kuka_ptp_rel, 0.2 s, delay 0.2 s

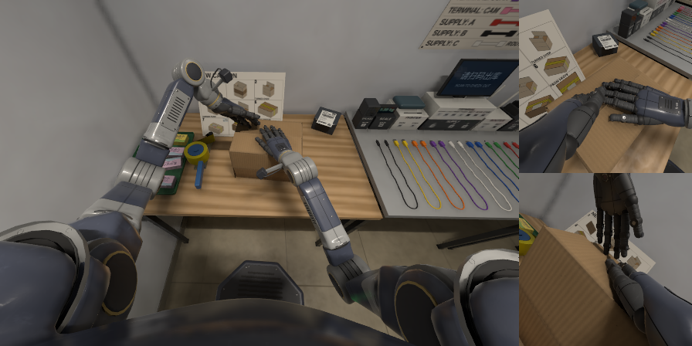R joints 8 15 -34 100 0 -50 10, 547 -9 908, 40 16 -90, 84 33 43, 29, tips 56 104 73, 26 143 97, 5 153 103, -18 145 96, -40 124 85. L joints 22 63 -41 65 71 -98 13, 541 88 1007, -53 -33 -78, -80 49 34, 28, tips 56 -104 74, 26 -141 100, 4 -153 101, -18 -138 105, -40 -124 85. Torso joints 586. Base. Head 3 56. Camera 101 4 1435, 56 3 -83, 6 -100 0

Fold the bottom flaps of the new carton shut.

R: PTP_REL {A1 0.02, A2 -0.10, A3 0.00, A4 0.11, A5 -0.03, A6 0.00, A7 -0.03}
R: GRIP(28.8)
R: SET_thumb({thumb_x 0.1, thumb_y -0.4, thumb_z 1.1})
R: SET_middle({middle_x -1.0, middle_y -2.1, middle_z 1.1})
R: SET_ring({ring_x -0.1, ring_y -2.0, ring_z 1.3})
L: PTP_REL {A1 -0.59, A2 2.75, A3 1.37, A4 -0.24, A5 0.99, A6 -2.21, A7 1.67}
L: GRIP(28.2)
L: SET_ring({ring_x 4.7, ring_y -6.5, ring_z -5.8})
